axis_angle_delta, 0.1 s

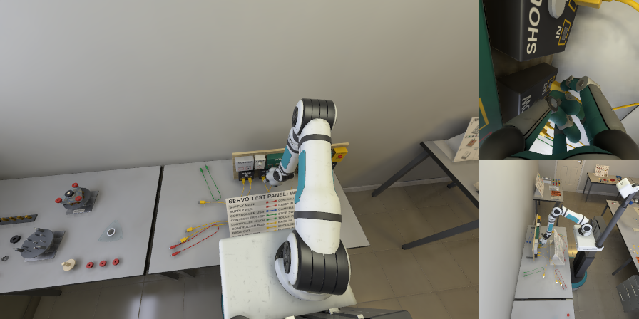R 564 -95 870, 42 3 -91, -71 63 -31, 22, tips 0 32 88, 14 -3 145, -2 -9 125, -7 14 146, 18 5 103. Base. Camera 13 176 1849, 59 -9 -80, -14 -99 0

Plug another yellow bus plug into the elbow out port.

position: 0.9 -0.1 0.0; rotation: -0.09 -0.99 0.13 0.6; gripper: 2.0; thumb: 0.0 -0.4 1.2; index: -2.0 0.5 -1.2; middle: -1.0 -0.8 -1.8; ring: 1.1 -1.8 -1.3; little: 0.2 0.1 -1.0
base: 0.0 0.0 0.0
